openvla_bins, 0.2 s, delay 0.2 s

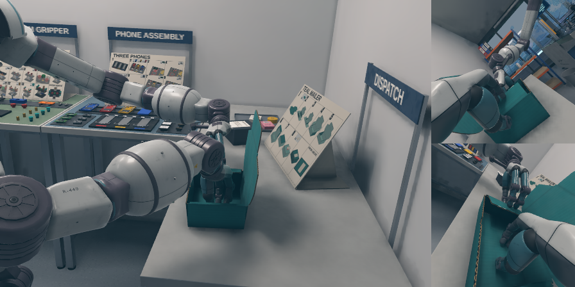R 4 179 1138, 3 92 39, 43 -36 83, 36, tips 22 30 153, 30 86 154, 6 86 154. L 9 70 1249, 12 95 -29, 7 29 95, 46, tips 21 -25 153, 30 -92 155, 6 -90 154. Base. Camera 1447, 4 -93 -36

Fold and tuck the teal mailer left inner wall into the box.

128 128 128 128 128 128 72 128 128 128 128 128 128 128 128 128 128 128 128 127 128 129 96 128 126 128 128 129 127 128 128 128 128 128 128
